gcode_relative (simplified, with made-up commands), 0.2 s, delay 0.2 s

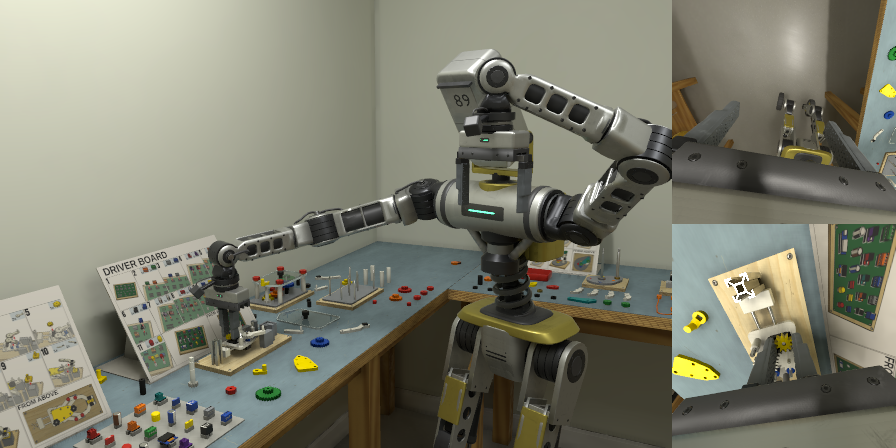R 529 -463 66, -3 0 -100, 28 -96 -1, 22. L 402 236 462, 0 0 -100, 0 -100 0, 110. Base. Camera 1279 867 629, -63 -75 -19, -76 64 -2

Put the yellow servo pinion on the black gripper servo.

T1 G91 G1 X0.2 Y0.0 Z-0.4 A0.0 B0.0 C0.0 S35.7
